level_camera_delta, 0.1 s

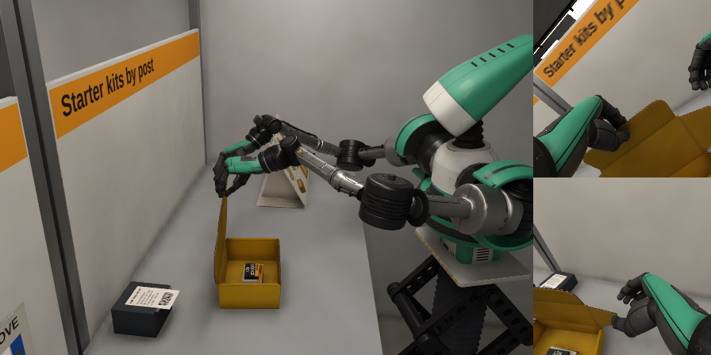R -115 565 1353, -12 81 -57, -98 -1 20, 30, tips 15 25 125, 21 69 126, 4 70 125, -13 70 122, -28 72 109. L -110 522 1174, -46 89 4, 88 46 -9, 0, tips 16 -39 124, 21 -53 126, 4 -52 125, -13 -51 122, -28 -53 110. Base. Camera 809, 0 38 92, 100 0 0

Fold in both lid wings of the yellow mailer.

R499500500500500500501t500500500i500500500m500500500r500500500l500500500 L516521500503500530500t502481493i499511496m500505498r500503499l501503499 B500500500
